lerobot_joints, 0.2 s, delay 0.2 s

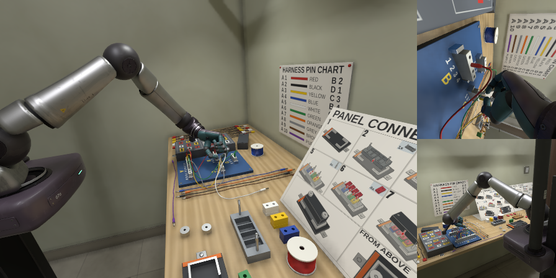R joints -25 65 20 74 -88 76 69, 608 183 59, -1 -79 -61, 100 0 -1, 0, tips 15 36 106, 18 59 109, 7 44 70, -10 41 62, -21 40 56. Torso joints 663. Base. Camera 482 -495 405, 13 93 -35, 98 -18 -12
{"j1.pos": -25.5, "j2.pos": 64.9, "j3.pos": 20.2, "j4.pos": 74.4, "j5.pos": -88.0, "j6.pos": 76.1, "j7.pos": 68.7, "grip.pos": 0, "thumb_x.pos": 15.5, "thumb_y.pos": 36.3, "thumb_z.pos": 106.3, "index_x.pos": 18.2, "index_y.pos": 58.5, "index_z.pos": 109.0, "middle_x.pos": 6.8, "middle_y.pos": 43.8, "middle_z.pos": 69.9, "ring_x.pos": -9.9, "ring_y.pos": 41.4, "ring_z.pos": 62.0, "little_x.pos": -21.2, "little_y.pos": 39.7, "little_z.pos": 55.8, "t1.pos": 662.6, "forward.pos": 0.0, "left.pos": 0.0, "turn_left.pos": 0.0}

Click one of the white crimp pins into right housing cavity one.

{"j1.pos": -23.2, "j2.pos": 59.6, "j3.pos": 23.7, "j4.pos": 70.8, "j5.pos": -81.6, "j6.pos": 79.5, "j7.pos": 64.4, "grip.pos": 7, "thumb_x.pos": 17.5, "thumb_y.pos": 32.3, "thumb_z.pos": 106.3, "index_x.pos": 17.6, "index_y.pos": 63.2, "index_z.pos": 107.4, "middle_x.pos": 6.1, "middle_y.pos": 43.6, "middle_z.pos": 74.5, "ring_x.pos": -9.9, "ring_y.pos": 41.2, "ring_z.pos": 65.1, "little_x.pos": -20.6, "little_y.pos": 39.1, "little_z.pos": 59.4, "t1.pos": 663.5, "forward.pos": 0.1, "left.pos": 0.0, "turn_left.pos": 0.0}
